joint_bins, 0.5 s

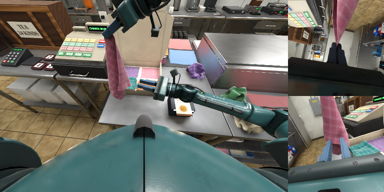R joints 47 48 -73 115 -15 9 -107, 428 14 176, 30 95 0, 95 -30 0, 22. L joints 139 -7 -131 79 -66 112 -44, 459 120 374, 11 82 -56, -99 13 0, 2. Torso joints 435. Base. Head 0 52. Camera 104 0 495, 62 0 -79, 0 -100 0

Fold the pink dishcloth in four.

128 128 128 128 128 128 128 51 128 128 128 128 128 128 128 0 128 128 128 128 128 128
